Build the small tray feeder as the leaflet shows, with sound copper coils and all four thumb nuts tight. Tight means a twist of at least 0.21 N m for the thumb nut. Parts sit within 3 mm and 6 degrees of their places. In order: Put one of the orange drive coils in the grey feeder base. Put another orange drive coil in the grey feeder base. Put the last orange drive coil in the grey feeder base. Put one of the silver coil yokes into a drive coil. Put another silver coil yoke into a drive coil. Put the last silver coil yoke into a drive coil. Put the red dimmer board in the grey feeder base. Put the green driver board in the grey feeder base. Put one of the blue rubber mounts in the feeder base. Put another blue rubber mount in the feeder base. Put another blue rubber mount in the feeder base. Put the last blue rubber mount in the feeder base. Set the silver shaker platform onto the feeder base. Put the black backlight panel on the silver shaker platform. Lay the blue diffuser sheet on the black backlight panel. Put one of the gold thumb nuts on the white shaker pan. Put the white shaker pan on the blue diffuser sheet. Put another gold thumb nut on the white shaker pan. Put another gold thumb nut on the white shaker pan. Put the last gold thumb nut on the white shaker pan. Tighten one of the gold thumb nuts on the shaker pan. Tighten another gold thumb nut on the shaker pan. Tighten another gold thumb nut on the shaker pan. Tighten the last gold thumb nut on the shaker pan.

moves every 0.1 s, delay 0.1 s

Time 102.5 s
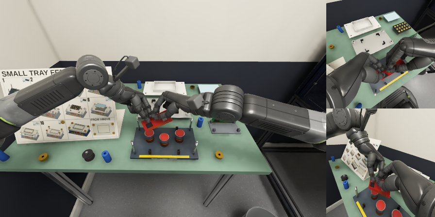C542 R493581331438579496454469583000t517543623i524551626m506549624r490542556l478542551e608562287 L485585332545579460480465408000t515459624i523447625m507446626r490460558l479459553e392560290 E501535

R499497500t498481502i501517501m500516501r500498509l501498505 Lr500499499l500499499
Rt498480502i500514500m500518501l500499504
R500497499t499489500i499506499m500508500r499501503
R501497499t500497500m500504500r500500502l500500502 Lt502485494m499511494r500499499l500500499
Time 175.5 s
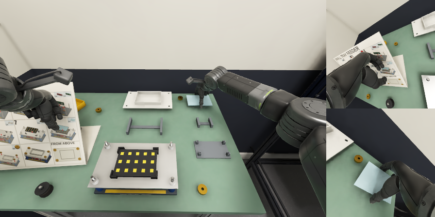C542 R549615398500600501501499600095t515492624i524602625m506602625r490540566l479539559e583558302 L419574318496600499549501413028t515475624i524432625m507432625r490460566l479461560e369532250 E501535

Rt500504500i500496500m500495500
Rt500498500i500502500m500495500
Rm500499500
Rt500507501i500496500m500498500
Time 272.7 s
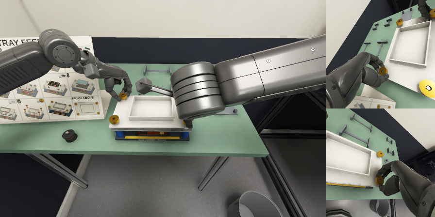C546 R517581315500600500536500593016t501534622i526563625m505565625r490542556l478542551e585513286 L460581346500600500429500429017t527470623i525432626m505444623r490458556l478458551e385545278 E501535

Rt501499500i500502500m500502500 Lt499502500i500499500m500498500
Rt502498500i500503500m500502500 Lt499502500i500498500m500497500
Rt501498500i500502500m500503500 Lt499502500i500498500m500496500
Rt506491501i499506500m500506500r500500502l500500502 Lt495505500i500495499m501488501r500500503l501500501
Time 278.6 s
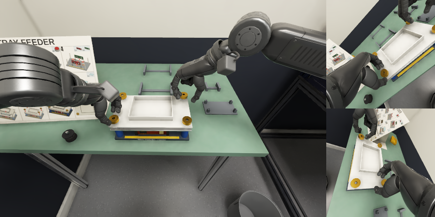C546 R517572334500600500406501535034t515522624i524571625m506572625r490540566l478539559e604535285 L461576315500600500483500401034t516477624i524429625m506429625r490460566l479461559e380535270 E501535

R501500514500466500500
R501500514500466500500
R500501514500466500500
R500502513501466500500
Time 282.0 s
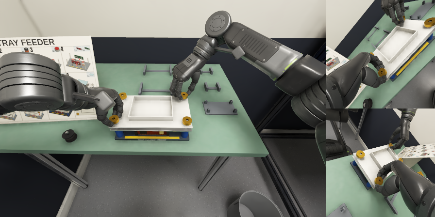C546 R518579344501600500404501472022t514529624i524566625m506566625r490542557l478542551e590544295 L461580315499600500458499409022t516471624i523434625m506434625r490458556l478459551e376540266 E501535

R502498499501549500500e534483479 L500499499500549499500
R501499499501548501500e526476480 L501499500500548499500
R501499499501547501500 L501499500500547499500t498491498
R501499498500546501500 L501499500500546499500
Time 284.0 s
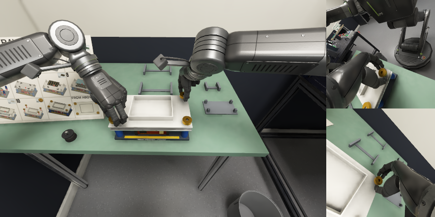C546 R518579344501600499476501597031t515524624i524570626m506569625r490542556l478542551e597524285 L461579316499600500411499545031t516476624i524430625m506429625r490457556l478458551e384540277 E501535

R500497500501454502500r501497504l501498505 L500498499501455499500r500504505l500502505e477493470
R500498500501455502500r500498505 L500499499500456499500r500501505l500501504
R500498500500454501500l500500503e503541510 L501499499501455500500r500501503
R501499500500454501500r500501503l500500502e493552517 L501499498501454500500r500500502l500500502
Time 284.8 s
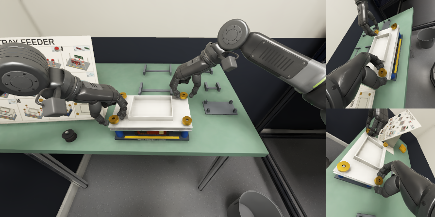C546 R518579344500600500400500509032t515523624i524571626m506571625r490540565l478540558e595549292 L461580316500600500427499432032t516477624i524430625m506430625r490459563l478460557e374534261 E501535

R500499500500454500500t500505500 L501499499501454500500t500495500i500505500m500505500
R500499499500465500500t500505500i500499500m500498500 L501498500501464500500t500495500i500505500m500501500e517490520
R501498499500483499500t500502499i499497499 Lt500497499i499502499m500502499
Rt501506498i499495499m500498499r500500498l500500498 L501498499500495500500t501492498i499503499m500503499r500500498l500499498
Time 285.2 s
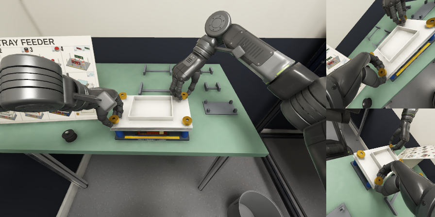C546 R518579344500600500413499451024t515528625i524567626m506567625r490540566l479539560e580550299 L461579316500600500479500402024t515473625i524434626m506433626r490460566l479461560e380528267 E501535

Rt501510497i499492498m500495498r500500497 Lt502488496i499504498m500505498r500500497l501500497
Rl501500497 Lt502489497l501500497
Rt501510497m500494498r500500497l501501497 Lt502490498i499505499r500500497l501500497
Ri499493498r500500497 Lt502493498m500503499r500500497
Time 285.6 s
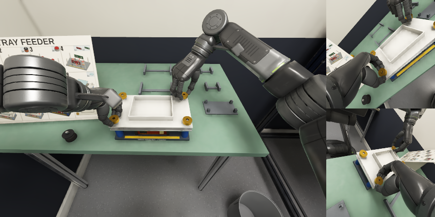C546 R518579344501600500415500447022t515529624i524566626m506566625r490540563l479539557e578549299 L461579315500600500483500401022t514471624i524434625m507435625r490460563l479461557e381528268 E501535

Rl500500498 L502498499l500500498
Rr500500497l500500498 L502498499t502492498i500504499r500500497l500500498
Ll500500498
Rr500501497l500501498
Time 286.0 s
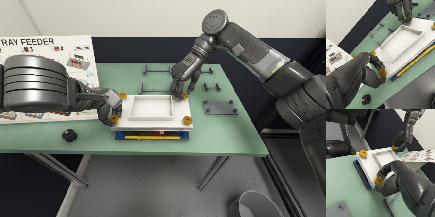C546 R518579344501600500415500447022t515529624i524566626m506566625r490540559l479540554e578549299 L461579315500600500483500401022t514472624i524434625m507435625r491460559l479461553e381528268 E501535

Lt502491498i499504499r500499498l500499498
Lt502490498m499504499
R502499498501504501500t500510498r500501498l500501498 L502497499500505500500t503488497i499505499
R502499498501521500500 L502498499500521500500r499499499l500499499
R502499498500538500500e537502486 L501498499499538500500r499499499
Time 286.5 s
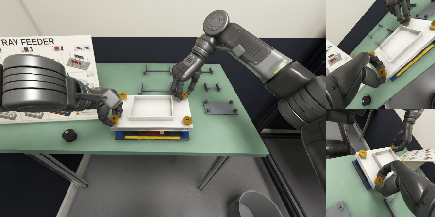C546 R518579344501600500409501458022t514529624i524566625m506566625r490542556l478541551e583550298 L461579315500600500471500404022t514472624i524434625m506435625r490459557l479459552e379530266 E501535

R502499499500546500500r499502499 L501498499500546500500l500499499
R502498499500546501500 L501498499500546500500t501492498i499504499m501502499r500499499
R502499499501546501500 L501498499500545500500t501490498i499505499m501503499
R501499499501548500500t503510497e525486484 L502498499500547500500t501489497i499506498r500499499
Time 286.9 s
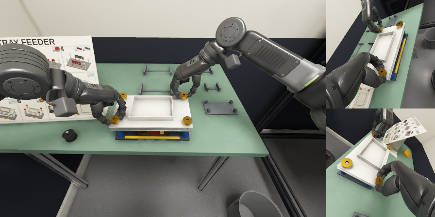C546 R518580344501600500401501512022t513529624i525566625m506566625r490543556l478541551e595550293 L461580316499600499425499434022t515471624i523434625m506435625r490458556l478458551e375535262 E501535

R501499499501549500500 L501498499500548499500m500504498
R501499499501549501500 L501498499500549499500t501488497
R501499498501548501500 L501498499500549500500
R501499498500550500500e489491506 L502498499500551500500t500492498i500504499m500502499
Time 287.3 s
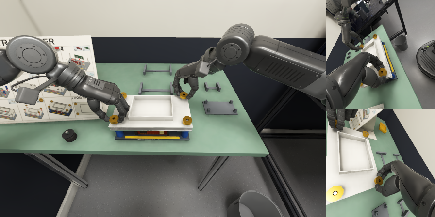C546 R518579344501600500438500578022t515530624i525566625m506566625r490543556l478541551e602542287 L461579316500600500400500505022t515471624i523434625m506435625r490457556l478458551e379541271 E501535

R501499499500552500500 L502498499500552500500t500491498i500505499m500503499
R501499499500555500500 L501498499500555500500t501490497i500506499e536500536
R500498499500557500500e461480517 L501498499500557500500t501489497m500504499
R500499499501559500500t501506499i499495499m500497499 L501498499500558501500t500493498i499504499m500503499
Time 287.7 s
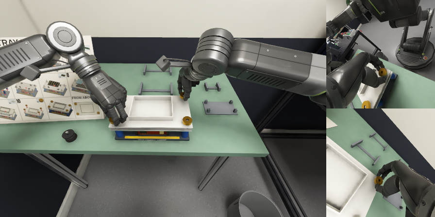C546 R518580344500600499510501599022t515529624i525566625m506565625r490543556l478541551e591537293 L461580316501600500433501574022t515471624i524434626m506435625r490457556l478458551e393542285 E501535

R500499499501558500500t500502500i500499500m500499500e449477514 L501498499501558501500t500499500i500501500m500501500e542496528
R501498499500544500500t500499500i500501500m500501500e458470506 L501498499501544501500t500501500i500499500m500499500e531492518
R501498499500503499500i500502500m500502500 L501498499500503501500t500502500i500499500m500498500e504492501
R501499499500464500500t501499500i500503500m500503500 L500499499500464501500t500502500i500498500m500497500e477497485
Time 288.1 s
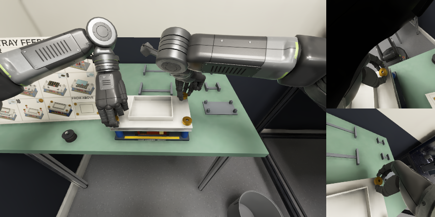C546 R518579344500600500563500578024t514527624i525567626m506565625r490543556l478541551e577529296 L461579316501600500483500599024t515473624i524432626m506434625r490457556l478458551e403541292 E501535

R501499499500445500500t501498500i500503500m500504500 L499499499500445501500t500503500i500497500m500497500
R501499498500442500500i500503500 L500499498500442501500e459501469
R501499499500443500500 L500499498500443500500t500502500i500499500
R501499499500445501500t500499500r500499502l500499501 L500499499501445500500t500502500m500499500r500501502l500501502e464496464
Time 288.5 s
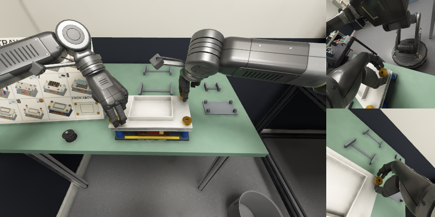C546 R518580344502600500484501599030t515525624i525571625m506569625r490543556l478541551e595533290 L461579316499600500416500554030t515476624i524429626m506431625r490457556l478458551e387540280 E501535

R501498499500448501500t500499500i499500500r501496503l501497503 L499499499501448500500t500501500m500499500r500501504l500501503
R501498499500451501500t500498500m501501500r500499505l501498505 L500499499501450499500m500499500r500503505l501502506
R501498500500452501500r500499503 L500499498501452499500m500499500r500501506l500500504
R500498501500453502500r500501505 L500499499500453499500r500500504l500500502e485490476
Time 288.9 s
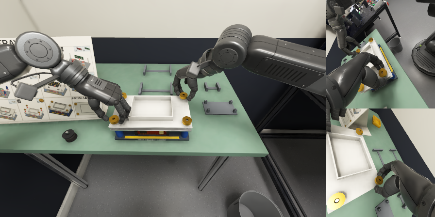C546 R518580344502600500424502564032t515524624i524571625m506570625r490541560l479539555e602541287 L461580316499600500401499485032t515477624i524430626m506430625r490460561l478460556e377539267 E501535

R500499500500453502500r500499505l500501503e486532513 L501499499500454500500r500500504l500500502
R501499500500454501500r500499505l500500504 L501498498501454500500r500500502
R501501499500454500500r500500502l500500503 L501498498501454500500r500500502
R500498500500454500500t500504500i500495500m500496500r500500501 L501498499501454499500t500495500i499507500m500505500l501501502
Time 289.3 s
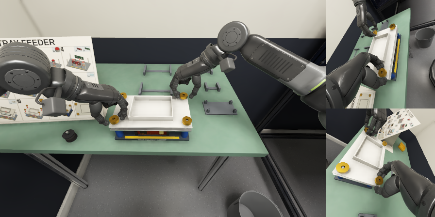C546 R518580345501600500400501504032t515523624i524571625m507571625r490540566l478539559e594551293 L461580316499600500431499428032t515477624i524430626m506430625r490459565l478460558e375533262 E501535

R500499499500454500500 L501499499500454500500r500500501e514480512
R500499499500456500500t500504500i500494500m500496500 L501499499500456500500t500495500i500507499e519484520
R501499499500470500500t500504500i500500499m500501500 L501498499501470500500t500500499i500503499
Ri500501500 L501498499501487500500t502495499i500504499
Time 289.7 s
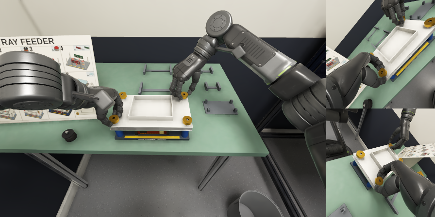C546 R518579344500600499414500449025t515527624i524566626m507567625r490540566l478539559e579550299 L461579315500600500481500402025t514474625i524435626m506434625r490460566l479461559e380527267 E501535

Rt500501500i500497500m500499500 Lt502490498i499504499m500503499r500500497l500499498
Rt500504499i499494499m500496499r500500498l501500498 Lt502492499i499503499m500502499l501500497
Rt500503499i499495499r500500497 L501499499i499504499m500503499r500500497
R501499499501509500500t501505499l501500497 L501499499499509500500t501493499r500500497l501500498
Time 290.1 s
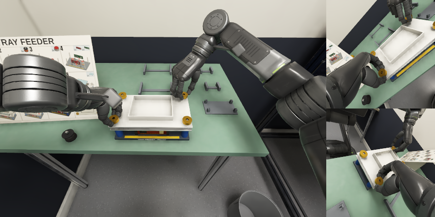C546 R518579344500600499415500447023t515528624i524565626m507567625r490540565l479539558e578550299 L461579315500600501483501401023t515473624i524435626m506434625r490460563l479461557e381527267 E501535

R501499500501527500500t501506498i500496499m500497499r500500497 L501499499499527500500t501493498r500500497l500500498
R501499499501542500500t501507498r500500497l500500498e539502485 L501499499499542500500l500500498
R501499499500546500500t500507498m499496499l500500498 L501499499500546500500r500500497l500500498
R502499499500546501500t500508498i499495499r500500497l500501498 L500499499501545499500t500492498i499505499l500499498
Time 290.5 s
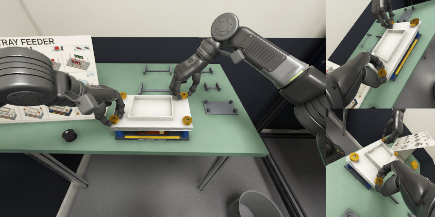C546 R518580344501600500400501493022t515529624i524565625m507567625r490540561l479539555e592551294 L461579316499600499439499421023t516473624i524435626m506434625r490460560l479461554e375533263 E501535

R502499500500546501500t501509498m499495499l501501498e530492483 L500499500501546499500t501490497i499506498m500504498r500499497l500499498
R501499499501547500500r500501497l500501498 L501499500500547500500t501489497
R501499499501549500500i498494498m500495498l500501498 L501499500500548500500l500499499
R501499499501549501500 L501499500500549500500t500490498r499499499l500499499
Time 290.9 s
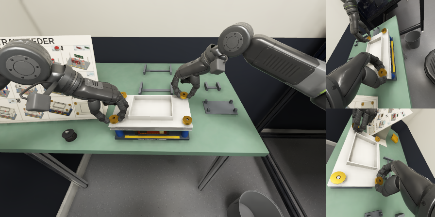C546 R518579344501600500418501557022t515529624i524565625m506567625r490541558l479541553e601546288 L461579316500600499403500476022t516472624i524436625m506435624r490459557l479460552e376539266 E501535

R502499499501549501500r499501498l500501498 L501499500500550500500
R502499500500550500500 L501499500500551500500
R501499500500553500500 L501499499500554500500t499490498r500499499l500499499e532501535
R501499500500556500500t499508498r500502499 L501499499500556501500
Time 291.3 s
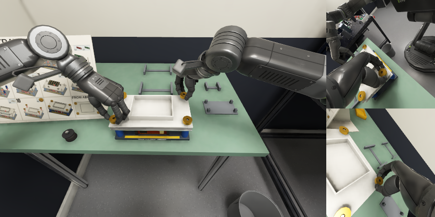C546 R518579344500600500476500597022t516529624i524565625m506567625r490542556l478542551e597539290 L461579316501600500412501547022t516472624i524435625m506435625r490458557l478459551e386542279 E501535

R501499499500557500500 L502499500501557501500
R501499499500559500500t500504499i500497500m500498500r500501500 L502499500500559501500t499495499i500503500m500502500e543500532
R501499499500559499500t501500500i500501500m500500501r500499500e448480514 L502499499500559501500t501500500i500501500m500501500r500501501l500501501e542494527
R502499499501534499500t501499500m500501500e469479505 L502498499500534502500t500501500i500499500m500499500
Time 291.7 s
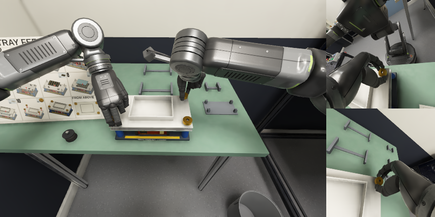C546 R518580344500600499555501584023t515528624i524565625m506567625r490543556l478542551e579533297 L461579316501600500473501596023t517473624i524434626m506434625r490458556l478458551e402541291 E501535

R502498498501490499500t500499500i500502500m500502500r500499500 L501499499500490502500t500502500i500499500m500498500e495495496
R502499498500456500500t500499500i500502500m500503499 L500499499501456502500t499502500i499498500m500497500
R502499498499443500500t500499500i500503500e549510483 L499498498501443501500t500503500i499498500m500497500e460500472
R501498499500440500500m500501500 L500498498500442500500
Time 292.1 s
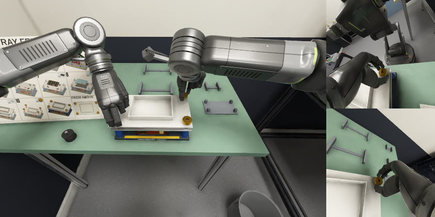C546 R518580344501600499519500598028t516526624i524568625m506570625r490542556l478542551e588532293 L461579316500600500438500578029t517475624i524432626m506432625r490459557l478459552e394540286 E501535

R500498499500441501500t500498500i500502500r500499502l500499501 L499499499500443500500t500501500i500498500e462497465
R500499499500444501500r500499504l500500502 L499499499500445500500t499501500r500500502l501501504
R501498499501448501500l500500503 L500499499501448500500m500499500
R501498499501451502500t499499500r500499503l500499502e510517496 L500499498501452500500r500501506l501501502e477494471
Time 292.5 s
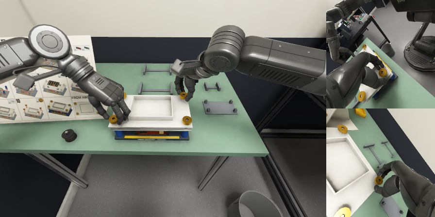C546 R518580344502600499451502587030t516524624i524570625m506570625r490541559l478541552e599538288 L461579316499600499402500520031t516477624i524430626m506431625r490459558l478460554e383539275 E501535

R501498500500452502500m500501500r500498503l501498505 L500499498501453500500t499500500r500500504l500500502
R501498500500453501500r500499503 L501498498501454500500r500500504
R500499500500453501500l501499504e483526514 L501499498500454499500r500500502l500500502e493487483
R500499500500454501500r500500502 L501499499500454499500r500500502l500500502
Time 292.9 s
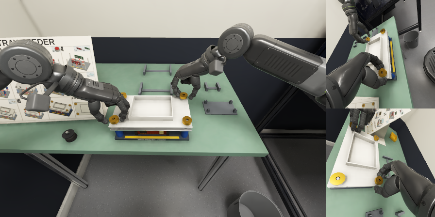C546 R518580344501600500407501537032t515524624i524570625m506571625r490539562l479539557e601545289 L461579316499600500411499455032t515477624i524430626m506430625r490459563l478460556e375537264 E501535

R500500500500455501500t500501500i500498500m500499500r500501503l500500502 L501499499500455500500t500498500i500504500m500501501r500501503l501501503
R500498500501454500500t500505500i500495500m500496500r500501503 L501498498500454500500t500495500i500507500m500504501
R501499499500454500500 L501498498501454500500t500495500i500507499m500505500
R500499499500460500500i500495500m500496500 L501498499501460500500t500495500m500506500e518489521
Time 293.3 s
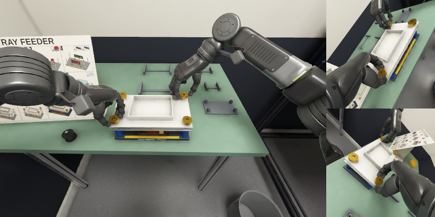C546 R518579344500600500404500473027t515526624i524567626m506569625r490540566l479539559e589551296 L461579315500600499456499410026t515474624i524434626m506432626r490460566l479461559e376530262 E501535

R500499499500478500500t500501500i500499500m500500501 L501499500501477500500t500500499m500501499
Rt500503499i499497499m500499499 L501499500500492500500t500495499i499504499m500503499r500500499
R501499499501499499500t500508498i499495499m500497499r500500497l500500498 Lt501490497i499505499m500504498r500500497l500500498
R501499499t501511497i499494498m500495498l501500497 Lt501487497i499506499m500505498l501500497
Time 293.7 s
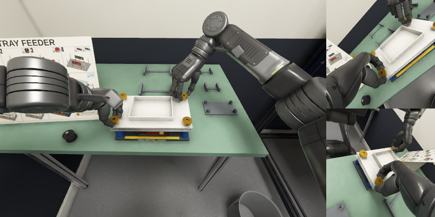C546 R518580345500600500415500447024t515528624i524566626m506567625r490540565l479539559e578550300 L461580316500600500483500401023t515473624i524436625m506434625r490460565l479461559e381528268 E501535

R501499499500500500500r500500497 Lr500500497
Rt501509498r500500497l501501497 Li499506498m499506498r500500497l501499497
Rt500507498i499495499m500497499r500500497 Lt502489497r500500497
Rr500500497l500500498 L500499499r500500497l500500498
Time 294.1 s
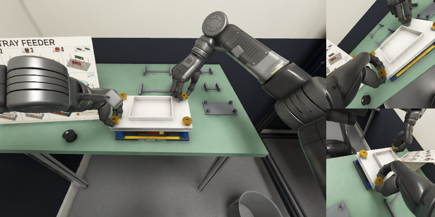C546 R518580345500600500415500447023t515528624i524566625m506566625r490540561l479540555e578551300 L461580316500600500483500401022t515472624i524437625m506434625r490460562l479460555e381528268 E501535

Rt501507499r500500497l500500498 L499499498m500505498r500500497l500500498
Rl500500498
Lr500499497l500499498
Rr500501498l500501498 L500499499
hold
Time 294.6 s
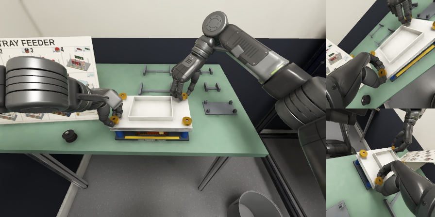C546 R518580345500600500415500447023t515528624i524566626m506566625r490541558l479541552e578550300 L461580316500600500483500401022t516472624i524436625m506434625r490459557l479460552e380528268 E501535

R501499499500501500500 L500499499500501501500t500490497i499507498r499499499l500499499
R501499499500516500500r499502499 L500499499500515501500
R501499499501534500500e535503488 L500499499499534500500
R501499498501545500500 L499499499499545500500r500498499l500499499
R501499498500547500500t501509498i499494499m500496499l500501500 L499499499500547499500
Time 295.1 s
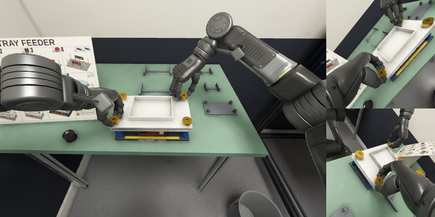C546 R518580344501600500403501475023t515529624i524566626m506567625r490542556l478541551e589551295 L461580316499600499454499411021t516472624i524436625m506434625r490459557l478459551e376533263 E501535

R501499499500546501500t502510497i499493498m500495498e533494482 L499499499501546499500
R501499499501546501500r500501499 L499499500500547499500
R501499499501548501500 L500499500500548500500
R501499499500549500500i499492498 L500499500500549500500
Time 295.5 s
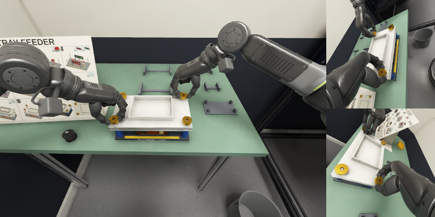C546 R518580344501600500408501540022t515529624i524566626m507567625r490543556l478542551e601547289 L461580316499600500409499458021t517471624i524436625m506434625r490457556l478458551e375539265 E501535

R501499499500549500500 L500499500500549499500
R500499499501549500500e494490503 L500499500500550499500
R500499499501551500500 L500499500500552500500t498490498e528504534
R500499499500555500500 L500499500500555500500
